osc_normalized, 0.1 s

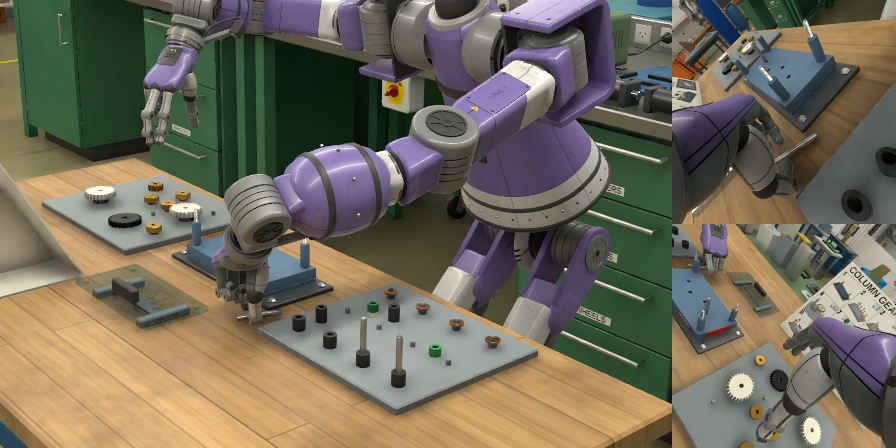R 475 -268 162, 0 0 -100, 90 43 0, 96, tips 15 -12 123, 24 105 124, 6 106 125, -10 40 66. L 608 133 3, 0 0 -100, 32 95 0, 12, tips 17 -27 106, 17 -65 108, 6 -43 73, -10 -40 66. Base. Camera 1408 1311 662, -59 -73 -34, -78 63 1

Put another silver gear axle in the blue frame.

[0.000, 0.000, 0.000, 0.000, 0.000, 0.000, -1.00, 0.000, 0.000, 0.000, 0.000, 0.000, 0.000, 0.000, 0.000, 0.000, 0.000, 0.000, 0.000, 0.000, 0.000, 0.000, 0.000, 0.000, 0.000, 0.80, 0.000, 0.000, 0.000, 0.000, 0.000, 0.000, 0.000, 0.000, 0.000, 0.000, 0.000, 0.000, 0.000, 0.000, 0.000]
